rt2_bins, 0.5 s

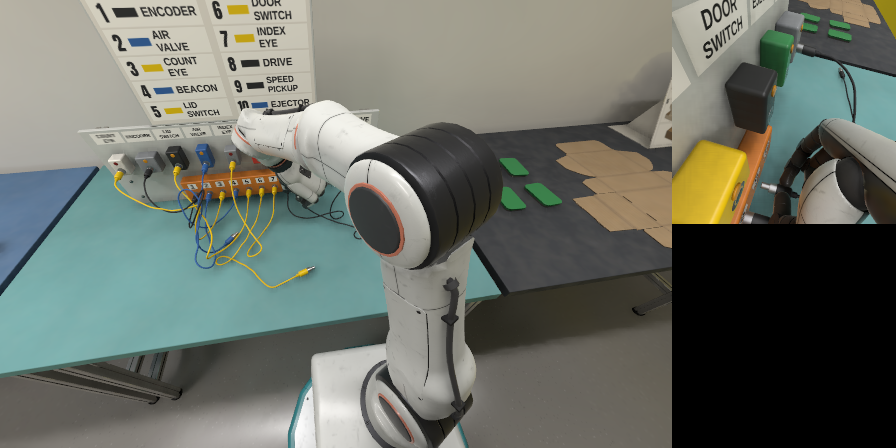R 616 179 886, 36 26 -90, -8 -95 -30, 0, tips 25 50 154, 27 79 156, 9 64 89, -14 61 79, -31 60 72. Base. Head -8 49. Camera 19 147 1410, 65 -9 -75, -14 -99 0

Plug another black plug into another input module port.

0 132 129 128 128 128 128 254 128 128 128 128 128 128 128 128 128 128 128 128 128 128 128 128 128 128 128 128
